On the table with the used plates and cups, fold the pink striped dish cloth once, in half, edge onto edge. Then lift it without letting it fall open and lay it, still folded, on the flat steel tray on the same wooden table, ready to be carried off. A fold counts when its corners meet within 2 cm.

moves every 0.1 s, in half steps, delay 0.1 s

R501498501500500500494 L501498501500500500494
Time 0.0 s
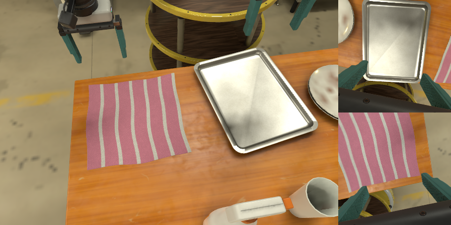C560 R453619362500600500401500486110e476498429 L562602367500600500401500485110e588492441

R498502504500506500500 L491504505500506500500
R493508507500514500484 L478514509500514500484
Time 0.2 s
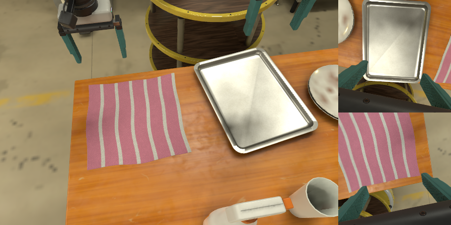C560 R453619362500600500401500486110e476498429 L562602367500600500401500486110e588493441

R486514508500524500500 L463524513500524500500
R481520509500532500474 L450530516500532500490
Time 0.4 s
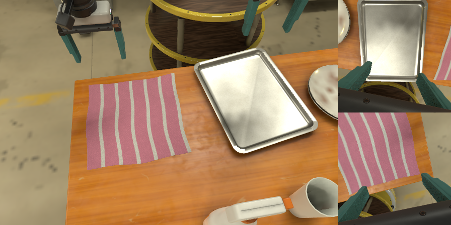C560 R452620363500600500400500491110e476498428 L560603367500600500400500490094e587493440

R478522509499536501500 L443534518500536500500
R478520512499538501490 L443536518499538501490
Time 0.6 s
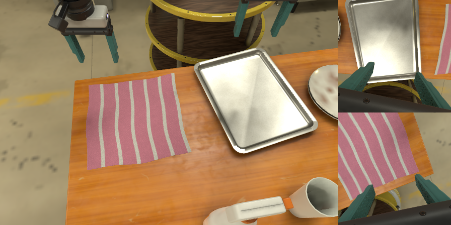C560 R450623364500600500400500506084e475499427 L553608369500600500400500506084e585494438

R478520512500538500500 L444534519499538501500
R480522511500536500490 L443534518500536500490
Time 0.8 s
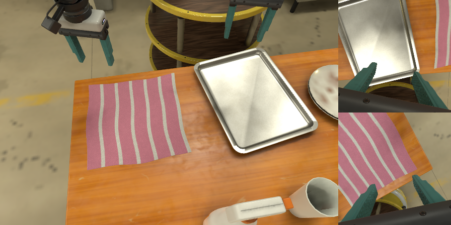C560 R447626365500600500402500520074e475500426 L546612371500600500402500520074e583495436

R478522509500536500500 L443534518500536500500
R478520509500536500489 L443534518499536501489
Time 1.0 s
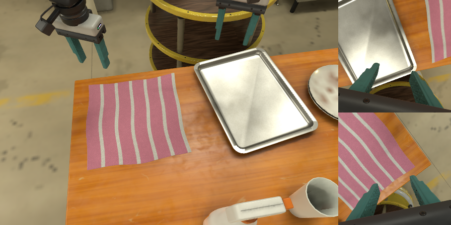C560 R445629365500600500406500534064e474501425 L540616373501600500406500534064e581496433

R480520511499536501500 L444534519499536501500
R480520511499536501490 L444534516500536500490
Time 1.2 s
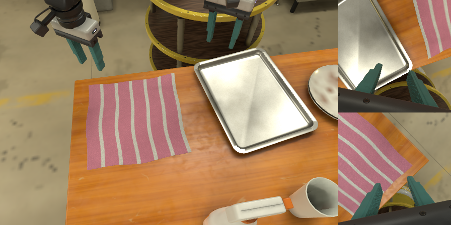C560 R442631366500600500411500546053e473502423 L533619375500600500411500546053e578498430

R481520509500536500500 L444534516501536501500
R481520509500536500490 L446536518500538503490
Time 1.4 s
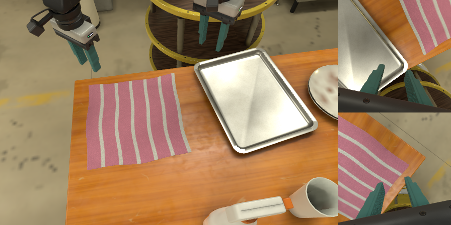C560 R440633367500600500419500558043e473503422 L527623376501600500419500558043e574500428

R484518509499536501500 L448534518499538501500
R486518508499538501492 L451532515500536500492
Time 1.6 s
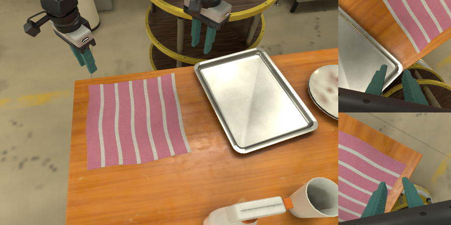C560 R438636368500600500428500569033e472504420 L521627378500600500428500569033e571502424

R486520508500536500500 L453534514500536500500
R486520508500534500500 L458536514499534501500
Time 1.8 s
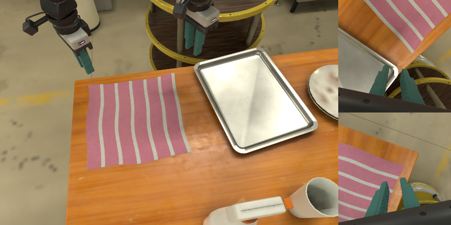C560 R436638369500600500438500579025e472505419 L516631379500600501438500578025e568504422

R483526511500534500500 L458540514499534501500
R478536512500536500500 L454548515500536500500
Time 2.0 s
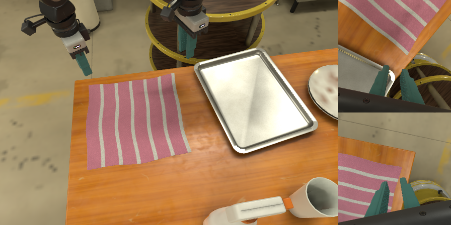C560 R434641369500600500449500586025e471507417 L511635381500600500449500586025e565507419

R477540510500536500500 L454556515500536500500
R483538508500536500500 L463558513499536501500
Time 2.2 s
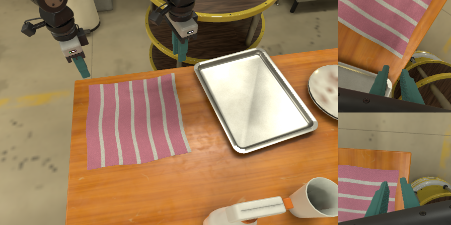C560 R431645370500600500461500592025e469509414 L505641382501600500461500592025e561511416

R490532507499534501500 L471552510499534501500
R493528504499528501500 L477544508499528501500
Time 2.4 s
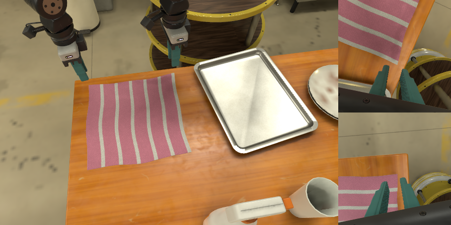C560 R430649371500600500474500597025e468512412 L502648383500600500474500597025e556515413

R496518504500520500500 L486528505499520501500
R497506503 L496510504
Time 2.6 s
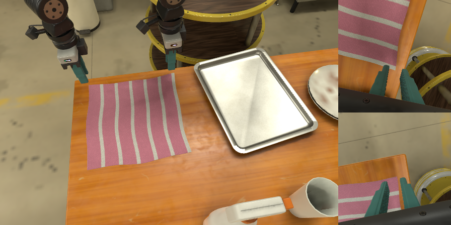C560 R429653371500600500484500599025e467514410 L499652384500600500483500599025e554519410

L500500503
R503498503
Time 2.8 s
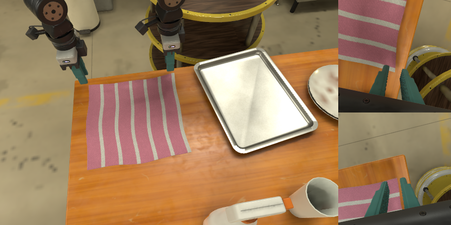C560 R428653371500600500486500599025e467515409 L499653384500600500486500599025e553520410

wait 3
R503496503 L503498503
hold
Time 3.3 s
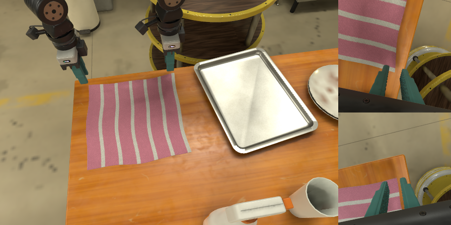C560 R429653372500600500486500599025e467515409 L499653384500600500485500599025e553520410

R503496503 L503498503
hold
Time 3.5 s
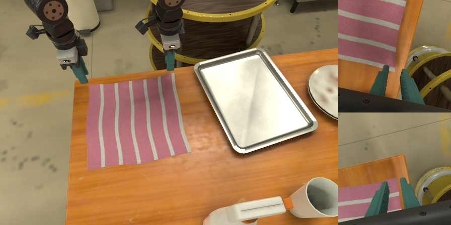C560 R429653372500600500486500599025e467514409 L499653384500600500485500599025e553520410

hold
R511518500497498500500 L504516499497498500500
R520536501494496500500 L509536498496496498500
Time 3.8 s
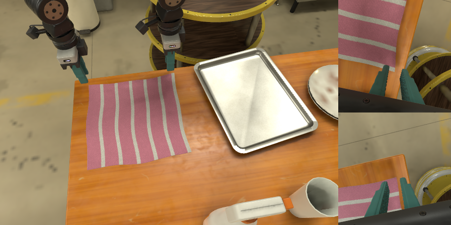C560 R429653372500600500485500599025e467514409 L499653384500600499485501599025e553520410

R518542502494496500500 L509542498496496498500
R514536501 L506536497
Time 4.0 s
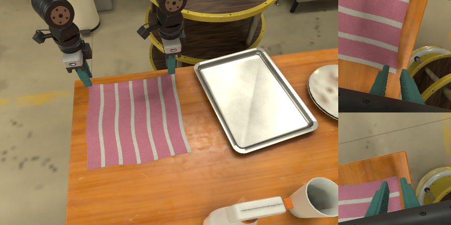C560 R431658371500600498484502599025e466516408 L500658383501600498484502599025e551521410

R508530500 L504532499
R504526502 L503526500
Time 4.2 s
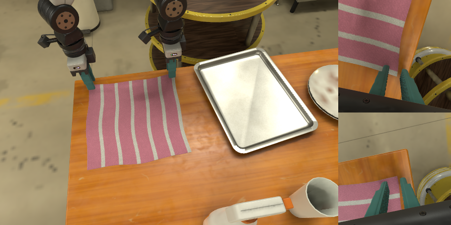C560 R433662371500600497483503599025e465518407 L500662383501600497483503599025e548523409

R500514503 L501514501
hold
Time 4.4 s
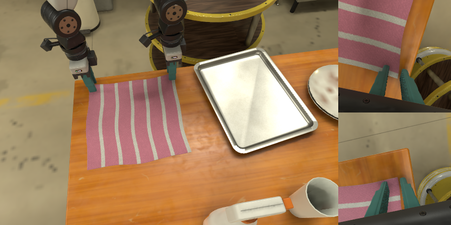C560 R432664371500600497483503599025e464520406 L500664383501600497483503598025e547525408

hold
R503504500500500500494 L503506500500500500494
R503504497500500500487 L503506497500500500488
R503504494 L503506494
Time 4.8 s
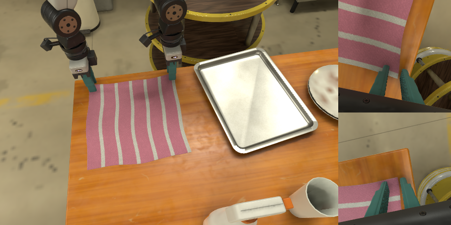C560 R432664371500600496483504599025e463520406 L500664383501600497483503598025e547525408

R503506492500500500475 L503506492500500500475
R503506492 L505506493
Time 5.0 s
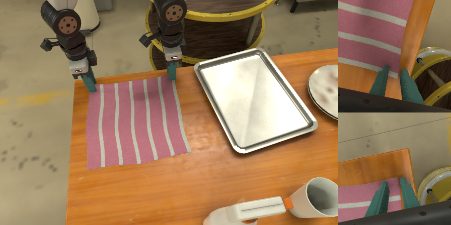C560 R432664371500600497483503599023e463520405 L500664382501600497483503598025e547525408

R503506500 L504506499
R503506497 L504508499
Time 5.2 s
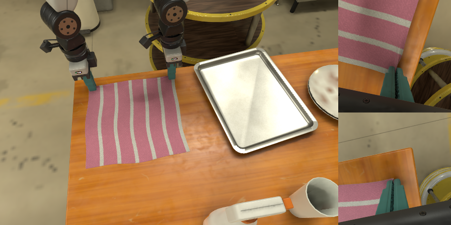C560 R433664369500600496483504599002e464520405 L500664381501600496483504598002e547526408

R503506494 L504508496
R503506494 L506508495
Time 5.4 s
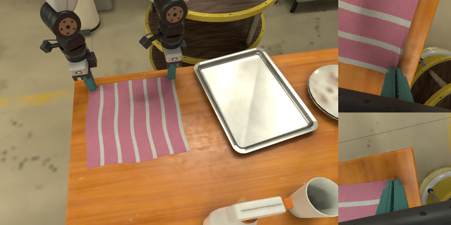C560 R433664369500600496483504599002e464521405 L500664381501600496483504598002e548526407

R504506496 L504506496
R503502497 L506504497
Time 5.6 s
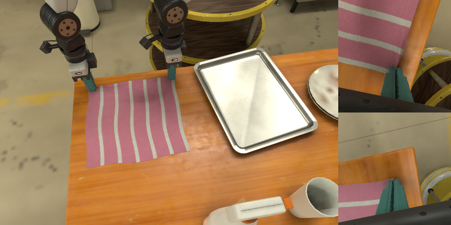C560 R433664368500600497483503599002e464521404 L501664380501600497483503599002e548526407

R504496499 L504498499
R503480500 L504482502
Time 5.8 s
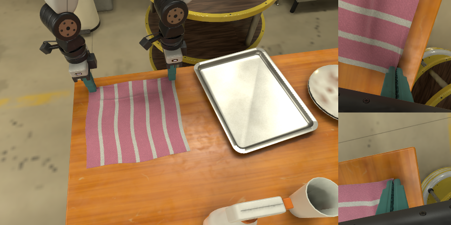C560 R433664368500600497483503599002e464521404 L501664380501600497483503598002e548526407

R501462501 L503462503
R501440504 L501440504
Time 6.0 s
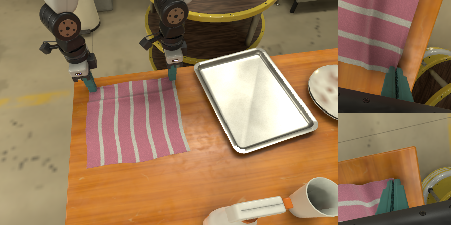C560 R433663368501600497483503599002e465520405 L501663379501600497483503598002e549525407

R503426506503500500500 L501426504503500500500
R501412504 L501414504504500502500
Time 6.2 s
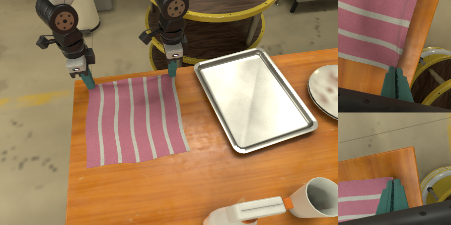C560 R433659368501600497483504599002e467516407 L501659379501600497483504598002e551522409

R500408500504500502500 L501410501504500502500
R503412483504500502500 L505414485
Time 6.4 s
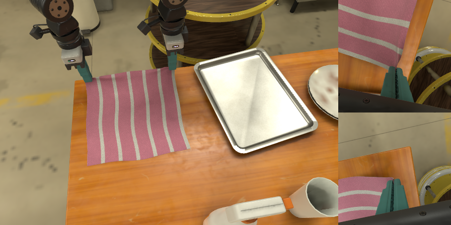C560 R433650368501600497483503599002e471511411 L501650380501600497483503599002e556517411

R509426462 L509426459503500500500
R514458435503500500500 L514458435
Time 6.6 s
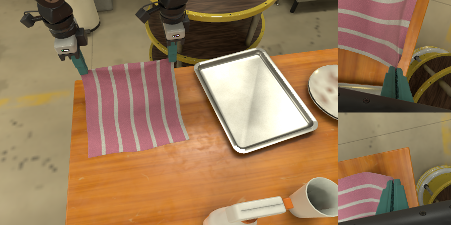C560 R433640368500600498483502599002e474507414 L501640379500600498483502599002e560513414

R516488420 L516490420
R516510420 L514512421
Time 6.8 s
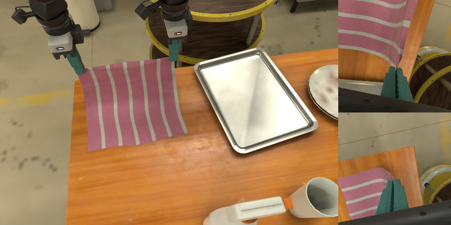C560 R434633362500600499483501599002e477507413 L502633373500600499483501599002e563514412

R515518431 L514520433
R512520448 L512520448
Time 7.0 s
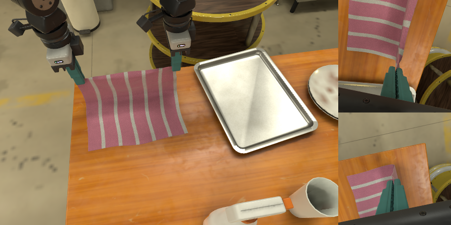C560 R436633353500600500483500599002e477511407 L504633364500600500483500599002e563518408

R509516462 L510516461
R505508479 L508508479
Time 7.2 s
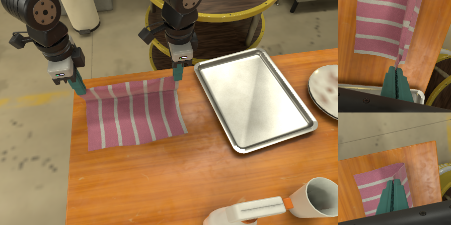C560 R437636344500600500483500599002e478515403 L505636356500600500483500599002e563522405

R503502494 L503502494500500500500
hold
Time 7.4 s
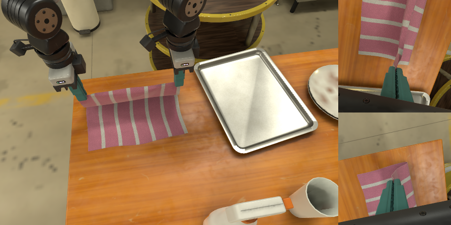C560 R438637342500600500483500599002e478517401 L505637353500600500483500599002e563524403

hold
hold
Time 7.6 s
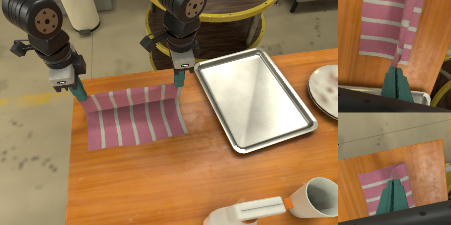C560 R438637341500600500483500599002e478517401 L506637353500600500483500599002e563524403

hold
hold
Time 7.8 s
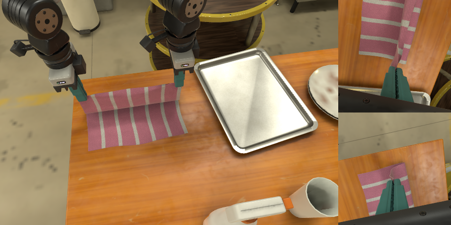C560 R438637341500600500483500599002e478517401 L506638353500600500483500599002e563524403

hold
L503498503
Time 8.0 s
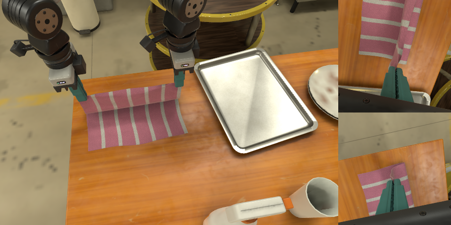C560 R438637341500600500483500599002e478517401 L506638353500600500483500599002e563524403

hold
hold
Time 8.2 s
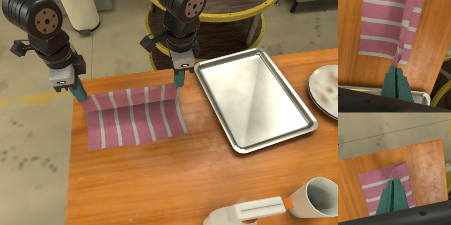C560 R438637341500600500483500599002e478517401 L506638353500600500483500599002e563524403

hold
hold
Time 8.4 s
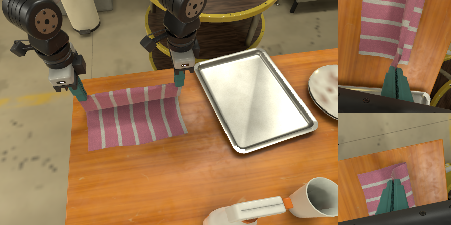C560 R438637342500600500483500599002e478517401 L506637353500600500483500599002e563524403

hold
hold
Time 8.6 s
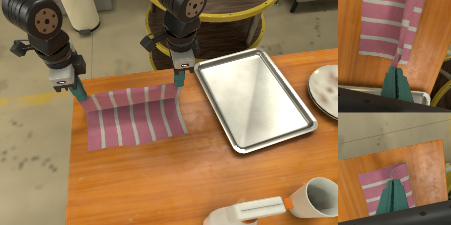C560 R438637342500600500483500599002e478517401 L506637353500600500483500599002e563524403

hold
hold
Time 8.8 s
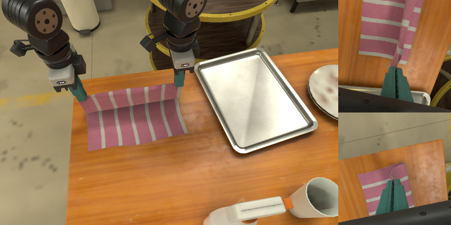C560 R438637342500600500483500599002e478517401 L506637353500600500483500599002e563524403

hold
R505510485 L503512489
R507526466500498500500 L504526472500498500500
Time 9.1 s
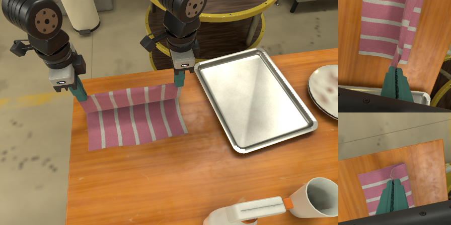C560 R438638341500600500483500599002e478517401 L506638353500600500483500599002e563524403

R507538455 L506538459
R508542452 L509542456
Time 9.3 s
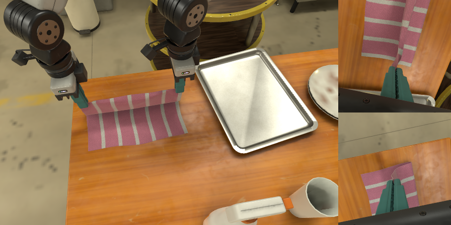C560 R438641336500600500482500598002e478520398 L506641349500600501482500598002e562527401

R509544454 L509544456
R509544456 L509544456
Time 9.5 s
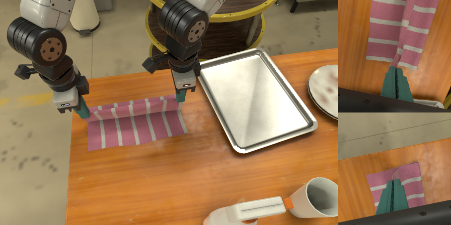C560 R439646331500600500482500598002e477526393 L507646344500600501482499598002e561532398

R509542456 L510542458
R509538459 L510538461
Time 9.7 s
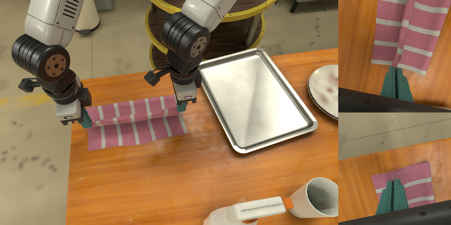C560 R440650327500600501482500598002e477531389 L507650340500600501482499598002e560538395

R510530464 L510532464
R508526468 L510528466
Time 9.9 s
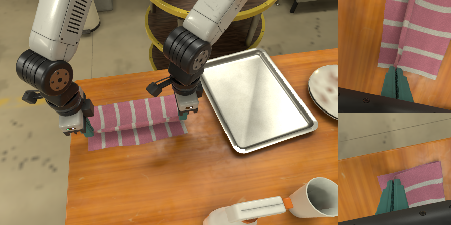C560 R441656321500600500482500598002e477537386 L508656334500600501482499598002e560543392

R507524475 L508524473
R505522482499498501514 L505522482499500501514
